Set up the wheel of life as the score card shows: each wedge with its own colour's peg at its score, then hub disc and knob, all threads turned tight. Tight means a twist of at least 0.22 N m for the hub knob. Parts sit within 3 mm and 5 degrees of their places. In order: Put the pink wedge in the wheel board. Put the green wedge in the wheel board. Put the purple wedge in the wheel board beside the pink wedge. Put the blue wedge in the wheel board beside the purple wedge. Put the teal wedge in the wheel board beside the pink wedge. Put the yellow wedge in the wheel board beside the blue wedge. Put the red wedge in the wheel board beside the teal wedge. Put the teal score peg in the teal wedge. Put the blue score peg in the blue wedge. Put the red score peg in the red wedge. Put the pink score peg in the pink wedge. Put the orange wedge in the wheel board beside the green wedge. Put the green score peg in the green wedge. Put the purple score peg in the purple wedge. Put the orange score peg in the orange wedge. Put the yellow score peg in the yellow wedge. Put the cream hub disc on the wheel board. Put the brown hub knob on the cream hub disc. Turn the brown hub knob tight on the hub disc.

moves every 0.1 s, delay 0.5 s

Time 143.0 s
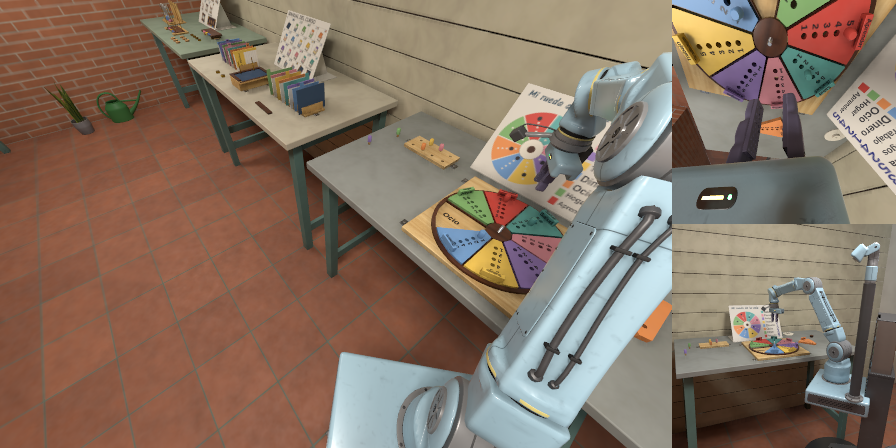C550 R621599365500600500538500592023e578532298

R494492542504511508500
R493496550505515510500
R492500556507517511500
R492501558509519511500
R492501557510520511500
R492502557511521511500
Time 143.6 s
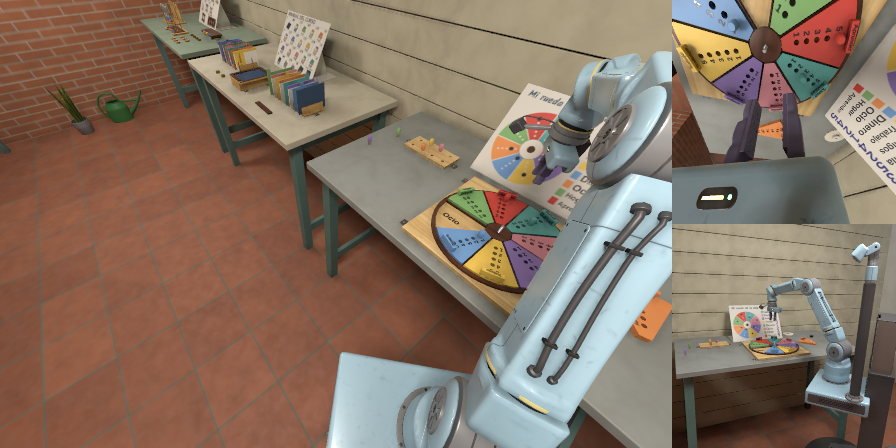C550 R621597371497600502543500590027e580534301

R492504558513522511500
R492505558515523510500
R492506557516523509500
R492509558517523508500
R493512556517523506500
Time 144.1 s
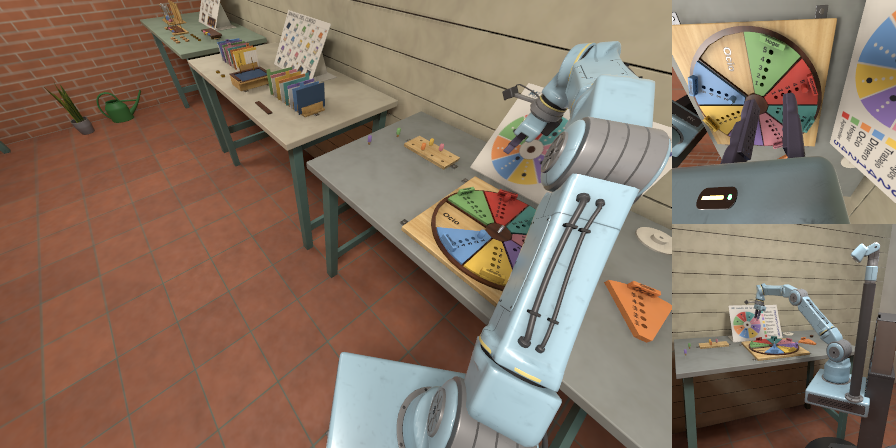C550 R617596400481596519570500571027e587552320

R493515555516522504500
R493519553516521503500
R494526550516520502500
R495530544515519501500
R495536539514518500500
